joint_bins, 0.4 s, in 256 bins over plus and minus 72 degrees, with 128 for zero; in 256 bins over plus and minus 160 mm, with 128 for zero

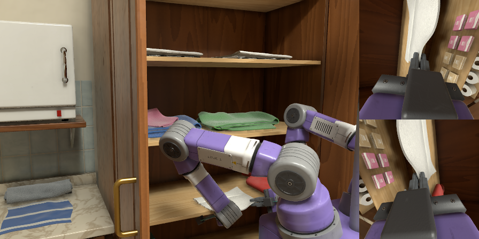R joints -11 71 -10 132 -7 -88 -97, 461 -33 792, 88 31 -35, 37 0 93, 7. L joints 37 63 11 133 -35 -69 -122, 460 140 791, 87 -34 -36, -38 0 -93, 8. Torso joints 195. Camera -538 715 1299, 92 -38 -13, -38 -92 0

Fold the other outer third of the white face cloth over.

128 128 128 129 128 128 128 17 128 127 128 129 128 128 128 18 128
